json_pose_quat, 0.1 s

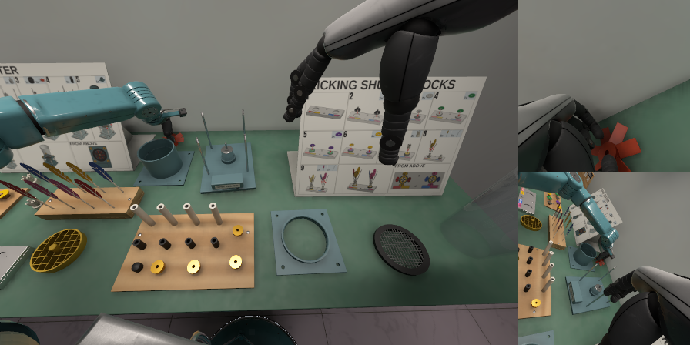R 396 -35 303, 0 0 -100, 52 85 0, 96, tips 15 -12 123, 21 106 124, 4 106 125. L 662 440 14, 0 0 -100, -81 -59 0, 14, tips 17 -26 106, 17 -68 107, 6 -43 74. Base. Head 12 49. Camera 216 16 420, 64 13 -76, 21 -98 0
{"right": {"position": [0.396, -0.035, 0.303], "rotation": [0.002, 0.272, 0.962, -0.001], "gripper": 0.096, "thumb": [0.015, -0.012, 0.123], "index": [0.021, 0.106, 0.124], "middle": [0.004, 0.106, 0.125]}, "left": {"position": [0.662, 0.440, 0.014], "rotation": [0.002, -0.891, 0.455, -0.001], "gripper": 0.014, "thumb": [0.017, -0.026, 0.106], "index": [0.017, -0.068, 0.107], "middle": [0.006, -0.043, 0.074]}, "base": [0.000, 0.000, 0.000], "head": [0.207, 0.858]}

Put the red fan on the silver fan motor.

{"left": {"position": [0.661, 0.441, 0.013], "rotation": [0.002, -0.889, 0.458, -0.001]}}
